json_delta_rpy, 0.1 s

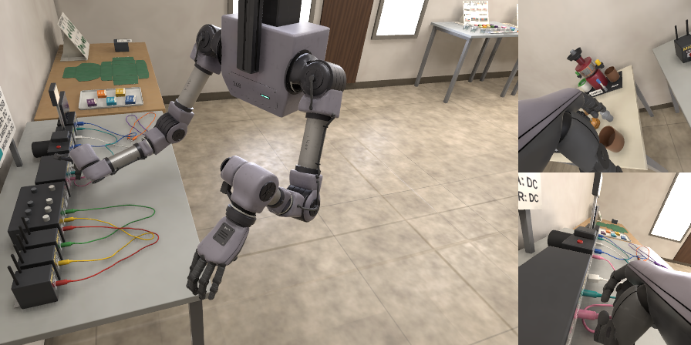R 473 -525 55, 21 -33 -92, -68 -73 11, 4, tips 16 32 109, 22 60 110, 5 43 74, -11 40 66, -27 38 60. L 521 322 263, 0 0 -100, -100 0 0, 96, tips 15 12 123, 26 -106 124, 5 -106 125, -16 -106 122, -40 -102 103. Base. Camera 863 721 897, -62 -53 -57, -68 73 6

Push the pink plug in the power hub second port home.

{"right": {"position": {"x": 0.1, "y": 0.1, "z": -1.6}}}
